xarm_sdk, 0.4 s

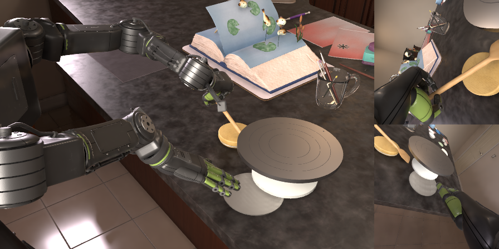R 505 -20 104, 1 0 -100, 92 39 1, 28, tips 55 104 74, 26 141 100, 4 153 102, -18 147 95, -39 121 88. L 510 392 90, -25 41 -88, -70 -70 -13, 0, tips 18 -36 105, 19 -56 107, 7 -45 62, -10 -43 56, -22 -41 51. Camera 644 -732 794, -16 81 -57, 98 18 -1
right.set_servo_cartesian([505.3, -20.1, 104.4, 179.6, 0.4, 113.2])
right.set_gripper_position(247)
right.move_thumb(55.4, 104.1, 74.4)
right.move_index(26.2, 140.7, 100.5)
right.move_middle(4.0, 153.2, 102.3)
right.move_ring(-17.7, 147.3, 94.9)
right.move_little(-39.4, 120.8, 88.0)
left.set_servo_cartesian([510.1, 392.3, 90.1, -171.8, 27.3, -41.3])
left.set_gripper_position(0)
left.move_thumb(18.0, -35.5, 105.5)
left.move_index(18.8, -55.6, 106.7)
left.move_middle(6.8, -44.8, 62.5)
left.move_ring(-10.4, -43.2, 55.8)
left.move_little(-21.8, -41.4, 51.1)

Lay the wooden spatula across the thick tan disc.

right.set_servo_cartesian([505.4, -20.2, 104.4, 179.6, 0.4, 113.2])
right.move_thumb(55.2, 104.2, 74.3)
right.move_index(26.5, 143.5, 96.9)
right.move_middle(4.1, 152.6, 102.8)
right.move_ring(-17.6, 147.5, 94.9)
right.move_little(-39.7, 122.3, 85.4)
left.set_servo_cartesian([510.4, 403.6, 86.3, -176.2, 21.4, -44.0])
left.move_thumb(21.6, -55.9, 94.2)
left.move_index(24.2, -35.8, 91.2)
left.move_middle(6.8, -44.8, 62.4)
left.move_ring(-10.2, -42.7, 55.9)
left.move_little(-21.0, -40.7, 51.7)
